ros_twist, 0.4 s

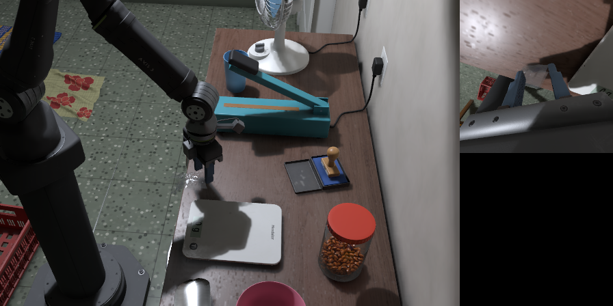R 409 282 858, 0 0 -100, 99 -13 0, 42. Camera 1104 -221 1759, -55 46 -70, 64 77 0

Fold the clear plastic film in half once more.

twist: {linear: {x: -0.005, y: -0.014, z: 0.005}, angular: {x: 0.00, y: 0.00, z: 1.00}}
gripper: {position: 0.036}
